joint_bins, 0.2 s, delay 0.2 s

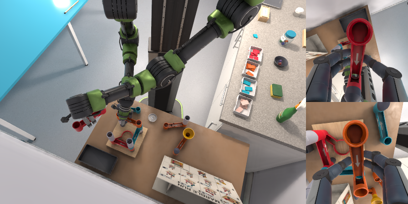R joints -3 -31 121 -16 -56 -151, 315 -235 979, -5 3 -100, -93 36 6, 21, tips 0 -18 143, 12 20 146, -12 19 146. L joints -56 57 48 36 -96 107, 422 -381 1237, 4 3 -100, -71 -70 -6, 21, tips 0 19 144, 12 -18 146, -12 -18 146. Torso joints 843. Base. Camera 736 -95 2065, -45 1 -89, -3 100 3

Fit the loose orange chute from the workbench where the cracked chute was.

125 128 126 127 128 130 11 128 128 128 128 128 128 128 128 128 128 128 128 128 128 128 11 128 128 128 128 128 128 128 128 128 128 128 128 128
